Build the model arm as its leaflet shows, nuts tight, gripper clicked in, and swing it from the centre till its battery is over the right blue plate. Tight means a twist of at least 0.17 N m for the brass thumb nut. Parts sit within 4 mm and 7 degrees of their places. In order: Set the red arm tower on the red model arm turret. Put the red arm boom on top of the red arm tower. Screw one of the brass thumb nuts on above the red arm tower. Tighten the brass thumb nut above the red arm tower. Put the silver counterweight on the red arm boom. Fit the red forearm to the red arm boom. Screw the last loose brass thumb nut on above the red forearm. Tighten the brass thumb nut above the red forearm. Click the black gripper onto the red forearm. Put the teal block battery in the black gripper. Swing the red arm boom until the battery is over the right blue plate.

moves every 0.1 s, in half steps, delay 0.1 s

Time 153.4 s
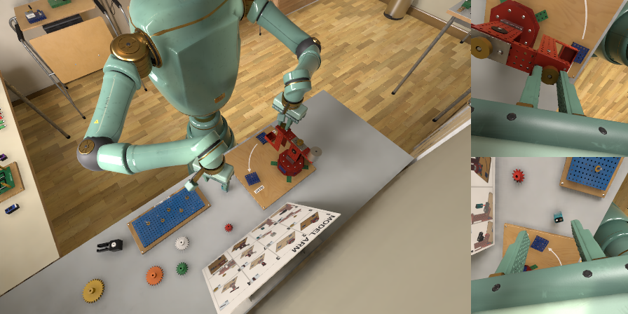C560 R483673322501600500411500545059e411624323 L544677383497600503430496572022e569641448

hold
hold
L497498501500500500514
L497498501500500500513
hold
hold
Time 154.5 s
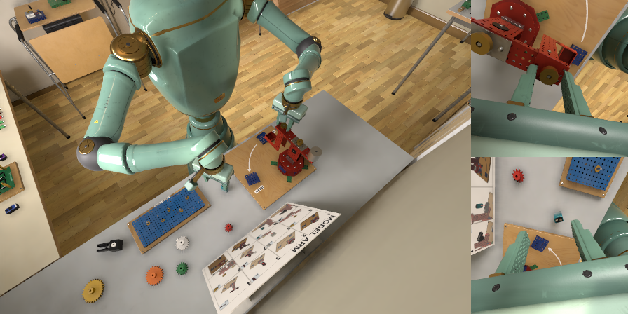C560 R483673322501600500411500545059e411624323 L543677383497600503418496557035e569639448

L500500500503392499500
L500498500503390499500
L499498502501390498500e511472504
L501498503501390498500
L502500501501392498500
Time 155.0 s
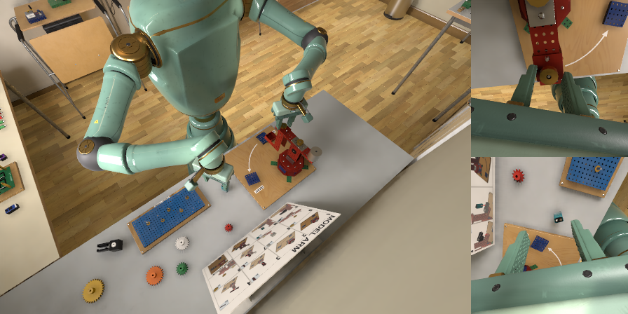C560 R483673322501600500411500545059e411624323 L544677382497600501408498460035e573631448

L500500500501392498500
L497498501503392499500
L499498502503392499500e504476499
L499498502501390498500
L499498502501390498500
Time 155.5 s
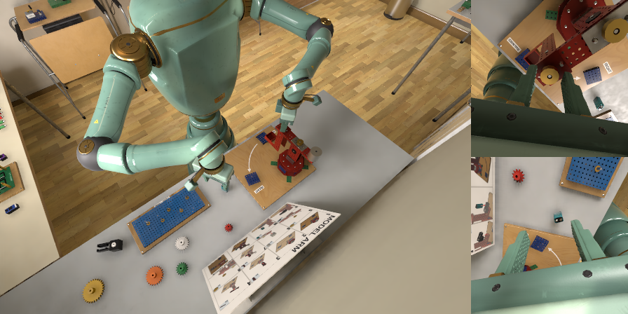C560 R483673322501600500411500545059e411624323 L545677382498600500487500401035e575623448

L500498500503390499500
L500498500503392499500
L499498502503392499500
L499498502501390498500
L500498500501390498500
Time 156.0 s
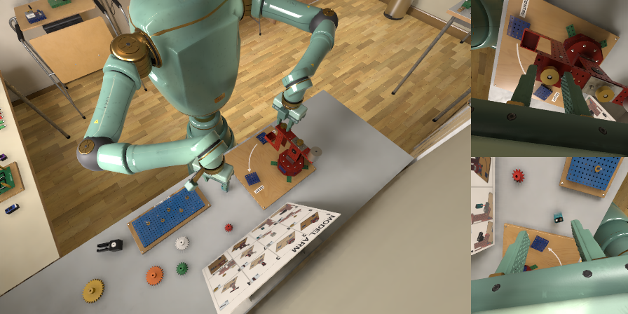C560 R483673322501600500411500545059e411624323 L545677383500600501585501447035e576613447

L500500500503392499500
L500500500503392499500
L499498502501390498500
L499498502501390498500
L498498499501416498500
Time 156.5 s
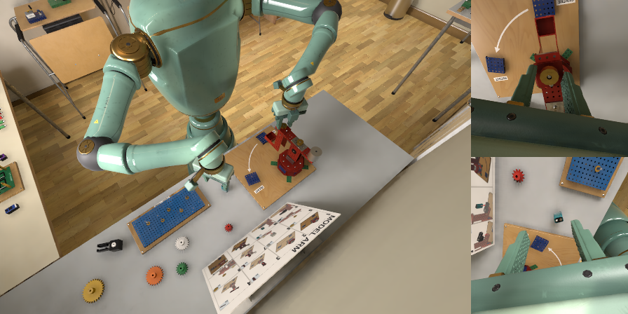C560 R483673322501600500411500545059e411624323 L545677384500600502593499537035e575606446

L498498499500460500500
hold
L501500503500500500500
L501500503500500500465
hold
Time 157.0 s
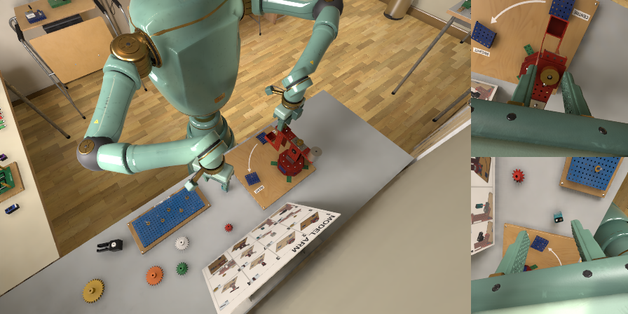C560 R483673322501600500411500545059e411624323 L545677384500600503572498569035e574602446

hold
hold
L500498500500516500500
L500498500500542500500
L500500500499568502500
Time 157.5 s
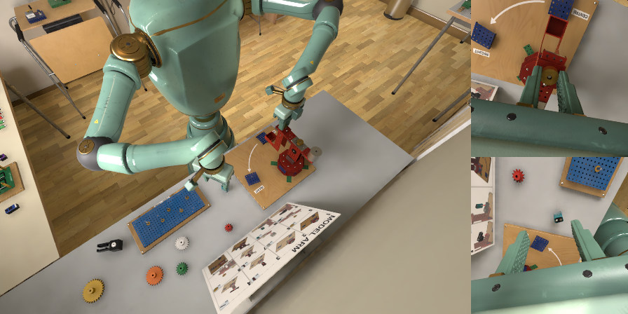C560 R483673322501600500411500545059e411624323 L545677384500600503578498563022e574604446

L499500502499588502500
L499500502497598501500
L497500501497600501500e504536506
L497500501499600502500
L499498502499600502500
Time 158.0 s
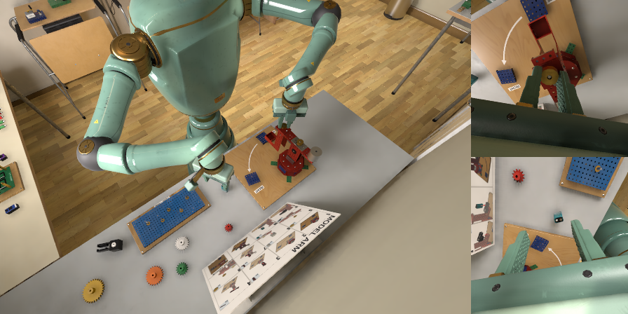C560 R483673322501600500411500545059e411624323 L545677383500600501598500482022e575612447

L500498500499600502500
L499498502497600501500
L499500502497600501500
L499498502497600501500
L497498501497602501500
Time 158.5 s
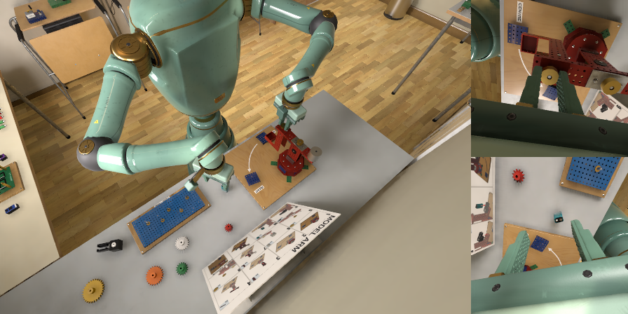C560 R483673322501600500411500545059e410624323 L545677382499600500543501409022e575619448

L497498501497602501500
L499498502497600501500e494532500
L499498502497598501500
L499498502497600501500
L497498501499600502500
